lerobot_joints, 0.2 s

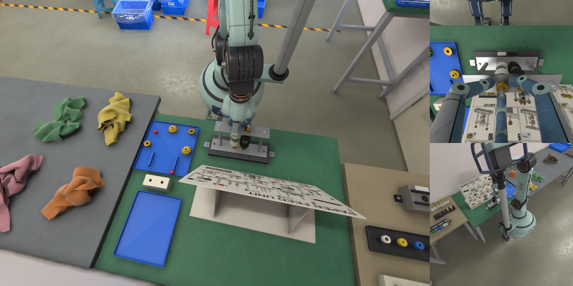R joints -13 -15 134 -3 50 -45, 259 61 931, 0 0 -100, 50 86 0, 28, tips 0 -21 146, 20 11 147, -19 11 147. Torso joints 155. Base. Camera 626 71 1484, -47 -11 -88, -18 98 -3
{"j1.pos": -13.2, "j2.pos": -14.5, "j3.pos": 133.8, "j4.pos": -3.1, "j5.pos": 49.9, "j6.pos": -44.8, "grip.pos": 20, "thumb_x.pos": 0.0, "thumb_y.pos": -21.3, "thumb_z.pos": 145.8, "index_x.pos": 20.4, "index_y.pos": 11.4, "index_z.pos": 146.5, "middle_x.pos": -18.8, "middle_y.pos": 11.2, "middle_z.pos": 146.7, "t1.pos": 155.0, "forward.pos": 0.0, "left.pos": 0.0, "turn_left.pos": 0.0}

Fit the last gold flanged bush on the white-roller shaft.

{"j1.pos": -13.5, "j2.pos": -14.8, "j3.pos": 133.3, "j4.pos": -3.2, "j5.pos": 50.7, "j6.pos": -44.4, "grip.pos": 15, "thumb_x.pos": 0.0, "thumb_y.pos": -18.4, "thumb_z.pos": 146.8, "index_x.pos": 16.9, "index_y.pos": 9.9, "index_z.pos": 147.0, "middle_x.pos": -14.9, "middle_y.pos": 8.3, "middle_z.pos": 146.7, "t1.pos": 155.0, "forward.pos": 0.1, "left.pos": -0.1, "turn_left.pos": 0.0}
